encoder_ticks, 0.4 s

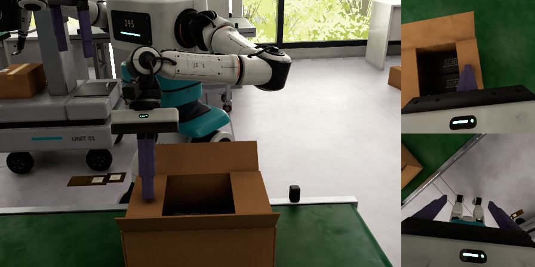R joints 110 0 -69 80 -72 113 -92, 369 49 1118, 0 0 -100, 0 -100 0, 128. L joints 56 72 -48 102 60 -92 68, 496 496 908, 29 29 -91, 71 -71 0, 0. Torso joints 316. Camera 899 1064 1329, -64 -66 -40, -70 71 -4
3297,2050,1267,2964,1224,3336,998,128,2683,2871,1501,3211,2728,998,2819,0,316

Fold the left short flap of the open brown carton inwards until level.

3297,2050,1267,2964,1224,3336,998,128,2722,2880,1525,3267,2718,939,2836,40,316
